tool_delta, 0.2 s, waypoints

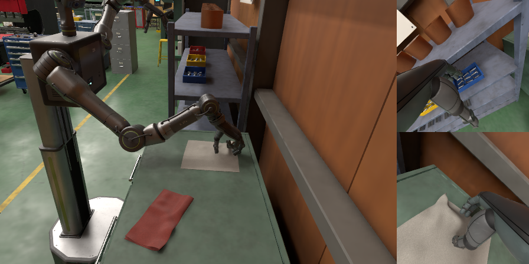R 150 606 978, -8 100 -1, 99 8 12, 64, tips 18 15 148, 28 96 149, 7 97 149, -12 48 78, -25 47 71. L -248 210 1701, 0 100 0, -100 0 2, 114, tips 18 13 147, 25 -124 148, 5 -125 149, -15 -125 145, -33 -123 122. Camera 1707, 2 47 88, 100 -5 0

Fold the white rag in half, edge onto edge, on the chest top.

R496505503501500502501t500500500i500502500m500501501r500500500l500500500 L500500500t500500500
